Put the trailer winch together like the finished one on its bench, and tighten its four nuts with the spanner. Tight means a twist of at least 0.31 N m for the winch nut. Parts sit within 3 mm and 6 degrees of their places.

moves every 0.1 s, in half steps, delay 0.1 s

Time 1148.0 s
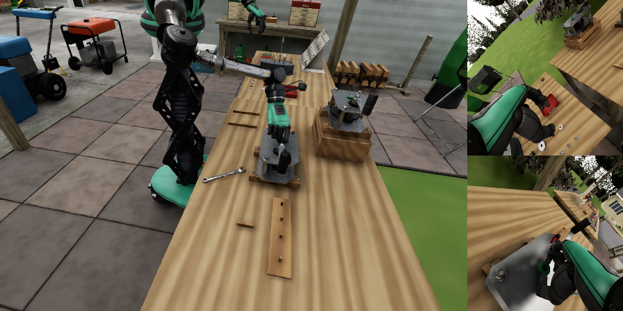C538 R542623422500600500516500401012t517528607i518564608m507545562r490543556l478542551e457550432 L531571619500600500408500540036t515478624i524428625m507427625r490460566l479461560e449468652

R500506500
R500506500
R500504502
R500504502
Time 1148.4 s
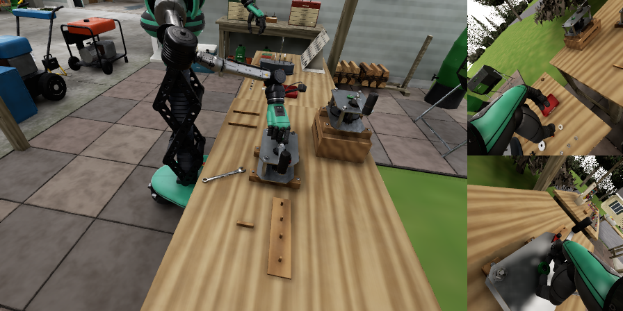C538 R542624422500600500516500401012t517528607i518564608m507545562r490543556l478542551e458550432 L531571619500600500408500540036t515478624i524428625m507427625r490460566l479461560e449468652

R500504500
R500506500
hold
Rt501505498i500494498
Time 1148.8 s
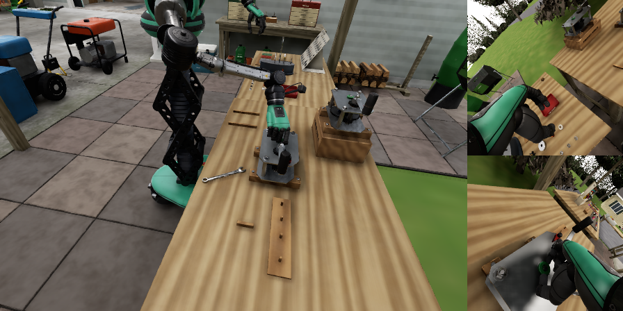C538 R542625422500600500516500401010t517529606i518562607m507545562r490543556l478542550e458551432 L531571619500600500408500540036t515478624i524428625m507427625r490460566l479461560e449468652

hold
Rt501504499i501495499
R502502500i501494498
Rt501504499
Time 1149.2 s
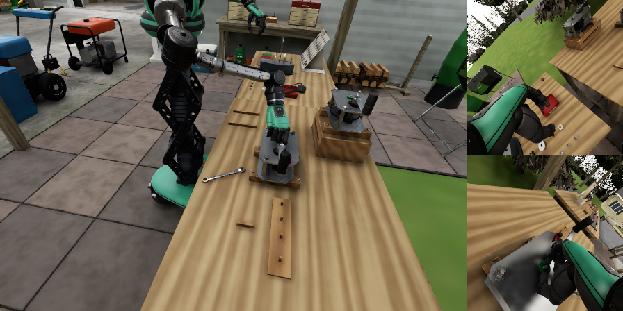C538 R542625422500600500516500401007t517531606i518562607m507545562r490543556l478542550e458551432 L531571619500600500408500540036t515478624i524428625m507427625r490460566l478461560e449468652

Ri501493498
Ri501494498l500500501
R500502500t500499500i500499499m500499504r500499503l501499503
R500500500t499494501i499507500m500498507r500499505l502497506
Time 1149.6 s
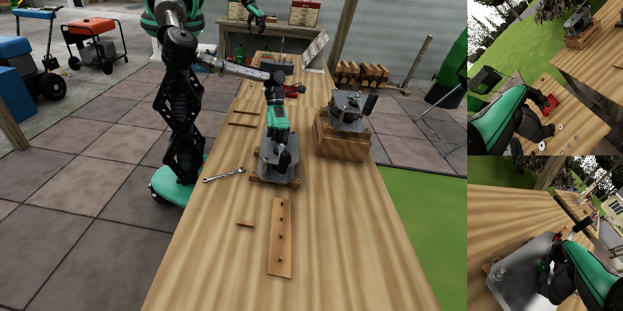C538 R542625422500600500516500401007t518531606i518561608m507545562r490543556l477542551e458551432 L531571619500600500408500540036t515478624i524428625m507427625r490460566l478461560e449468652

Rt499491500i499510500m500499506r500497507l501499505
R500496500t499492500i499508500m500499507r500498507l501499505
R500490500m500500506l501500504
R498484500t500499500
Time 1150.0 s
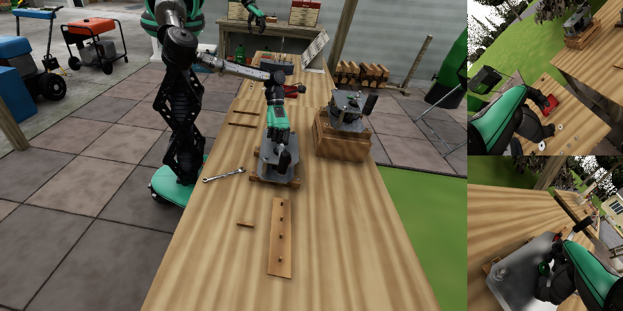C538 R542625422500600500516501401019t517523607i517570607m507543570r490540564l478539557e458551432 L531571619500600500408500540036t515478624i524428625m507427625r490460566l478461560e449468652

R498484500t500501500
R498488500t500504500i500496500
R500492500t501509500i501491501
Rt500503500i500499500
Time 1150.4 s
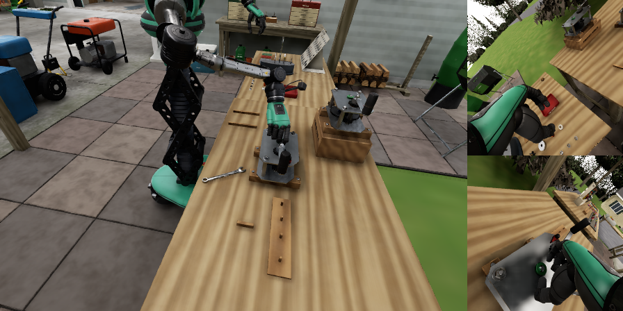C538 R542622422500600500516500401018t517524607i517570608m507543574r490540566l479539560e457549432 L531571619500600500408500540036t515478624i524428625m507427625r490460566l479461560e449468652

Rt500497500i500499500
Rt500500499i501495500
Ri501495500
Rt500504500i500495500
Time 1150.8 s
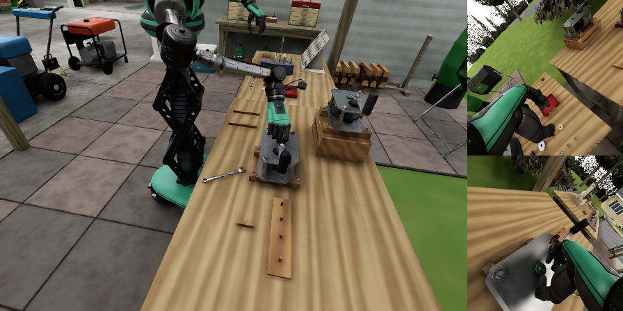C538 R542621422500600500516500401015t517525607i517566608m507543574r490540566l479539560e457549432 L531571619500600500408500540036t515478624i524428625m507427625r490460566l479461560e449468652

Rt500504501i500498500
Rt500504500
Rt500503500
R500502500t500501499i500497499m500500499
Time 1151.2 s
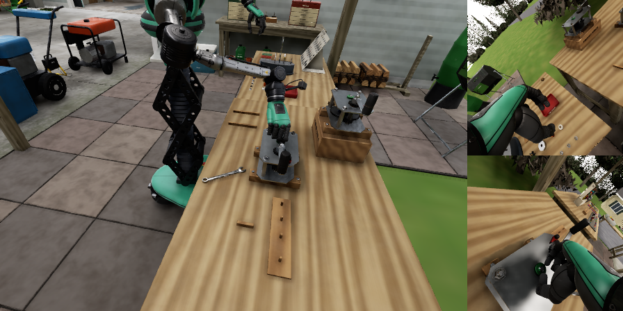C538 R542621422500600500516500401006t517531607i518562608m507543574r490540566l479539560e457549432 L531571619500600500408500540036t515478624i524428625m507427625r490460566l479461560e449468652

R500508498t500501500i500499500m499500500
R500514498t501503498i501496498m500500499r500500499l500500499
R500516498t501501500i500501500m500500501r500499500l500499500
R500516500r500500501l500499500
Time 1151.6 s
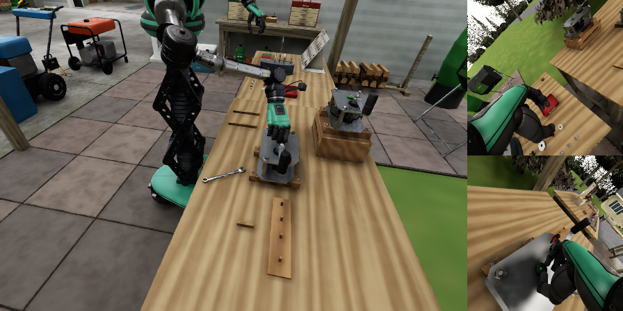C538 R542623422500600500516500401004t517533606i518560607m506543574r490540566l479539560e457550432 L531571619500600500408500540036t515478624i524428625m507427625r490460566l479461560e449468652

R500516502i499503502r500500501l500500501
Rt500499502i499504503l500501500
hold
R500514500t500498503
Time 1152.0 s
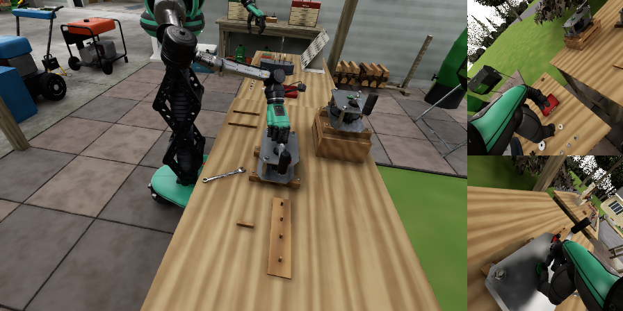C538 R542623422501600500516500401002t518534605i518559606m506543575r490540567l479539560e457550432 L530571620500600500408500540036t515478624i524428625m507427625r490460566l479461560e449467652

Rt500497503i499504504
Ri499505504
hold
R498514500t500496503i499506504
Ri498506504
Ri498506504
Rt500495503
R498514502i498506504
hold
Rt500496503i498506504
hold
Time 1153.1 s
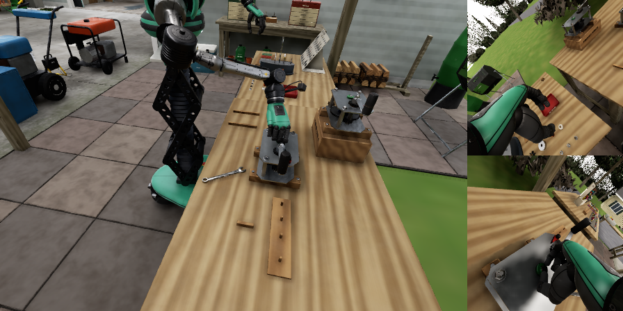C538 R542623422501600500516500401004t517533607i518561608m506543575r490540567l479539560e457550432 L530571620500600500408500540036t515478624i524428625m507427625r490460566l479461560e449468652

Ri498506504
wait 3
R498510500t500496502
R498502500t500494502i498508504
R496490499
R494476499t501495501i499508503
R484458497500498500500t500500499i500501499
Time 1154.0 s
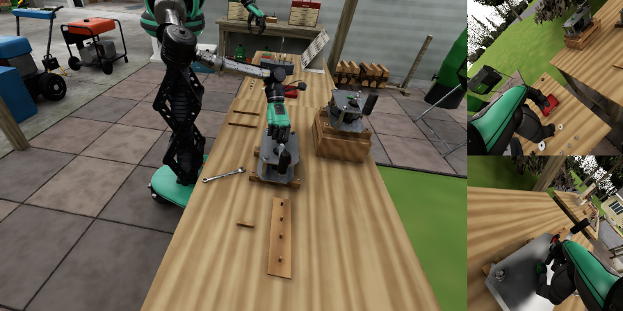C538 R542621422500600500516500401013t517527609i517568611m506543575r490540567l479539560e457548431 L531571619500600500408500540036t515478624i524428625m507427625r490460566l479461560e449468652

R472450499500496500500t500501498i501497497
R460454497500494500500t500502498i501496497
R453462491500492500500t500501499
R446476486500492500500i500499499
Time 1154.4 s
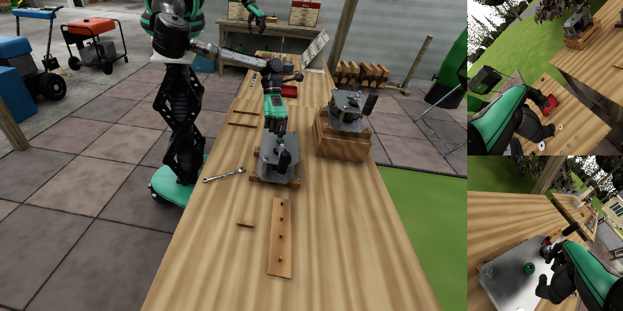C538 R537613421500600500519500402012t518528607i517567609m506543575r490540567l479539560e452539428 L531571619500600500408500540036t515478624i524428625m507427625r490460566l479461560e449468652

R442488481502492500500
R439502479502490502500
R440508475502490502500
R438514474500490500500
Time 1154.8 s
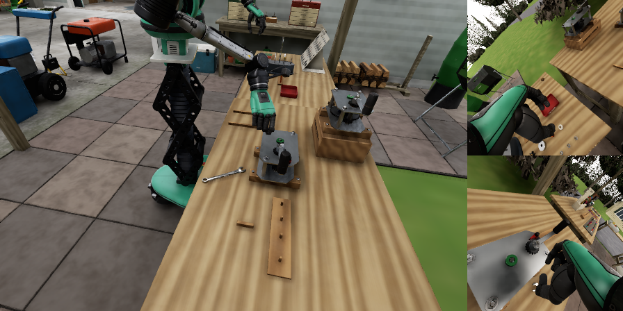C538 R525610418500600500525500403011t517528606i517566608m506543575r490540567l479539560e446520427 L531571619500600500408500540036t515478624i524428625m507427625r490460566l479461560e449468652

R438516472500490500500
R438516474500490500500
R440518475500492500500
R443524477500492500500
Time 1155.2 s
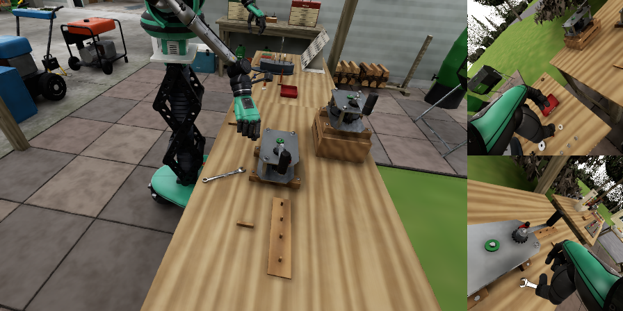C538 R513614412500600500532500405011t517528606i517566608m506543575r490540567l479539560e443507429 L531571619500600500408500540036t515478624i524428625m507427625r490460566l479461560e449468652

R449534478500492500500
R457542480500494500500
R464552483500496500500
R472558487500496500500
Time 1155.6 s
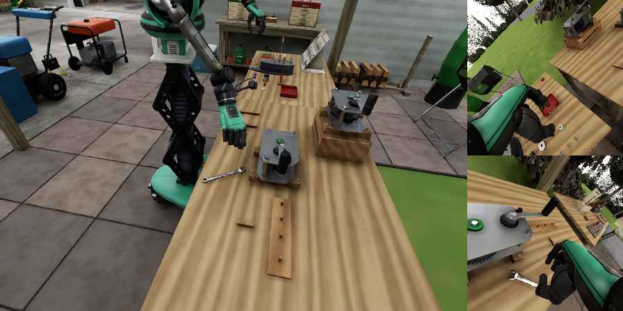C538 R501621407500600500537500407011t517528606i517566608m506543575r490540567l479539560e441506429 L531571619500600500408500540036t515478624i524428625m507427625r490460566l479461560e449468652

R474560487500496500500
R476560487
R476558487500498500500
R479550490500498500500
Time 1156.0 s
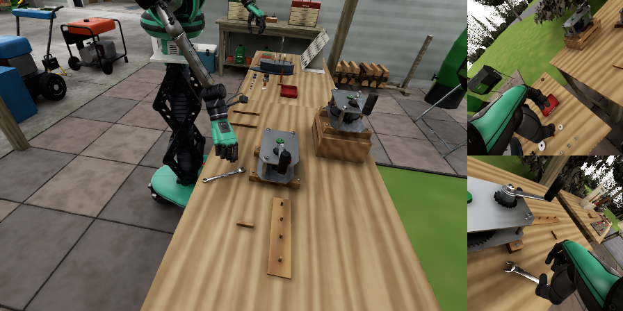C538 R496634405500600501539500408011t517528606i517566608m506543575r490540567l479539560e442514427 L531571619500600500408500540036t515478624i524428625m507427625r490460566l479461560e449468652

R483540493
R489526494498498500500
R492516497
hold
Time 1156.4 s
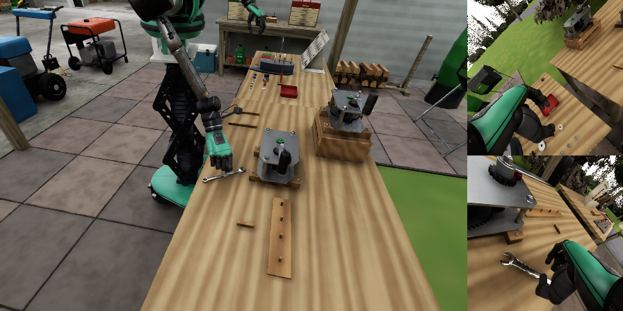C538 R493641403500600500541500409011t517528606i517566608m506543575r490540567l479539560e443518427 L531571619500600500408500540036t515478624i524428625m507427625r490460566l479461560e449468652

hold
hold
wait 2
R502500498
hold
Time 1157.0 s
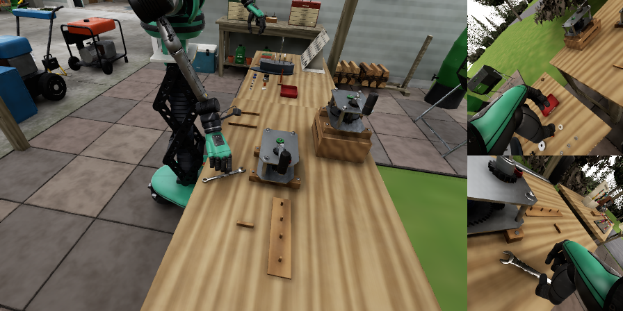C538 R493642403500600500541500409011t517528606i517566608m506543575r490540567l479539560e443519427 L531571619500600500408500540036t515478624i524428625m507427625r490460566l479461560e449468652

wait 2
R500502502
R500506502
R500510500
R500510500500498500500
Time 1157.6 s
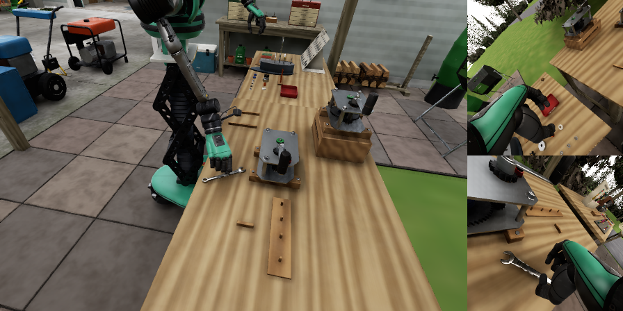C538 R493643403500600500541500409011t517528606i517566608m506543575r490540567l479539560e443520427 L531571619500600500408500540036t515478624i524428625m507427625r490460566l479461560e449468652

R500510500
R500510500
R502510500500498500500
R500510500
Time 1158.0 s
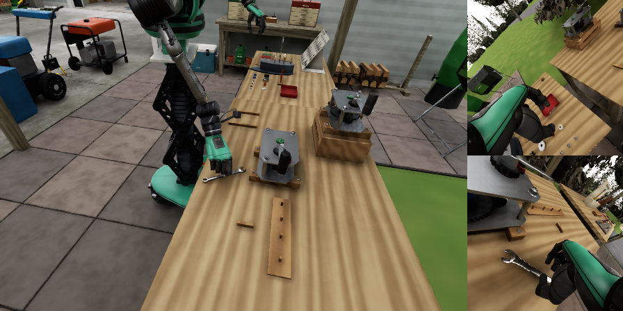C538 R493645403500600500542500409011t517528606i517566608m506543575r490540567l479539560e443522426 L531571619500600500408500540036t515478624i524428625m507427625r490460566l479461560e449468652

R500510500
R500510500
R500510500
R500510502500498500500
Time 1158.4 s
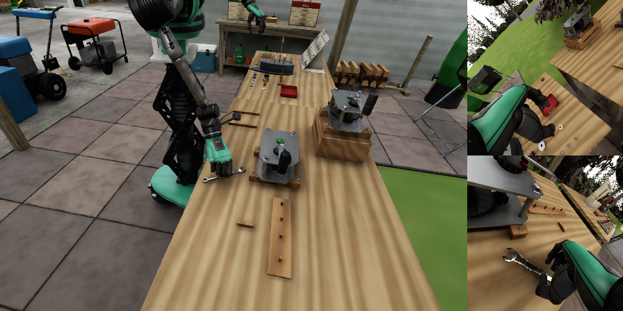C538 R493647403500600500543500410011t517528606i517566608m506543575r490540567l479539560e444524426 L531571619500600500408500540036t515478624i524428625m507427625r490460566l479461560e449468652

R500512502
R500510500
R500510498
R500510500
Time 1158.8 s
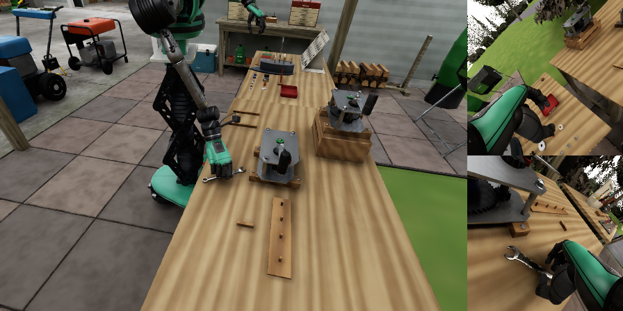C538 R493650403500600500543500410011t517528606i517566608m506543575r490540567l479539560e444526426 L531571619500600500408500540036t515478624i524428625m507427625r490460566l479461560e449468652

R500510500
R500510500
R500510500
R500510500
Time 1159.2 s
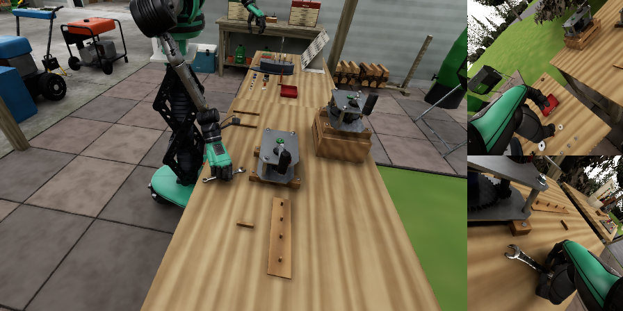C538 R493652403500600500543500410011t517528606i517566608m506543575r490540567l479539560e444528426 L531571619500600500408500540036t515478624i524428625m507427625r490460566l479461560e449468652

R500508500
R500500500
hold
hold
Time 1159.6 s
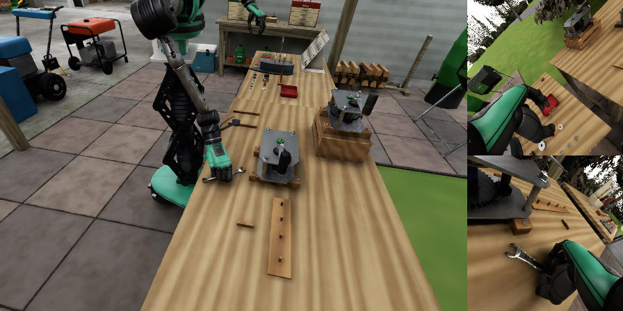C538 R493653403500600500543500410011t517528606i517566608m506543575r490540567l479539560e444529426 L531571619500600500408500540036t515478624i524428625m507427625r490460566l479461560e449468652

hold
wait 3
Rt500504500i500495500
hold
R500500502t500504500i501495500
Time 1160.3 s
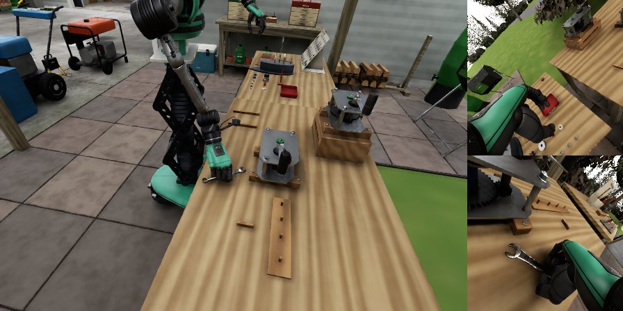C538 R493653403500600500543500410008t517530607i518563608m506543575r490540567l479539560e444529426 L531571619500600500408500540036t515478624i524428625m507427625r490460566l479461560e449468652

Ri500495500
Rt500502500i500495500
Rt500502500i500495500
R500502500t500499499i500499499m500500499r500500499
Rt501502498i501498498m500500497r500500497l500500498
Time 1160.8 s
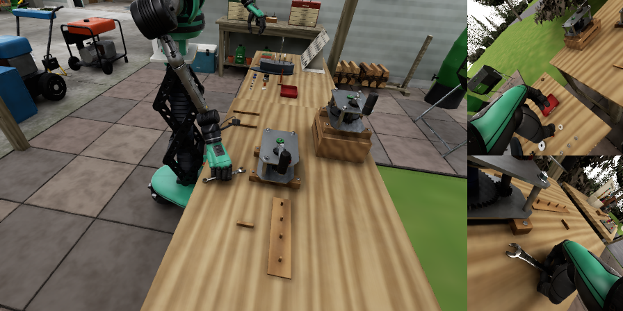C538 R493652403500600500543500410002t517533607i518557608m506543575r490540567l479539560e444529426 L531571619500600500408500540036t515478624i524428625m507427625r490460566l479461560e449468652

hold
Rt500504499i500497499m500500497r500500497l501500497
Rm500500497r500500497
Ri500496499m500500497r500500497l500500498
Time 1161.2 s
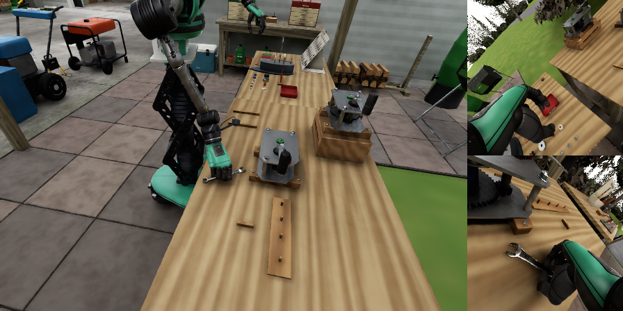C538 R493653403500600500543500410002t518534606i519558607m506543572r490540563l479539557e444529426 L531571619500600500408500540036t515478624i524428625m507427625r490460566l479461560e449468652

Rm500500497l500500498
hold
Rm500501498r500501498l500501498
hold
hold
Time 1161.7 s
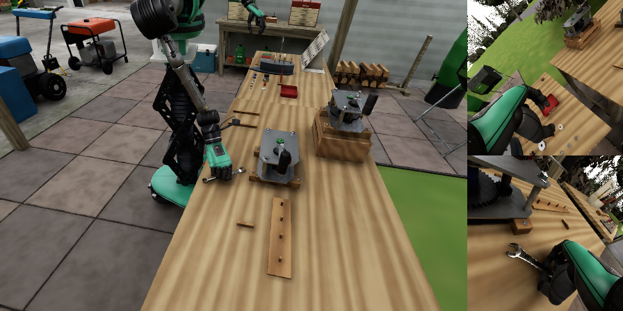C538 R493653403500600500543500410002t518534606i518557607m507544567r490540560l479540554e444529426 L531571619500600500408500540036t515478624i524428625m507427625r490460566l479461560e449468652

R500498500
R500492500
R500484498
R502480498t501504499i501495498m500500499r500501500
R502478498
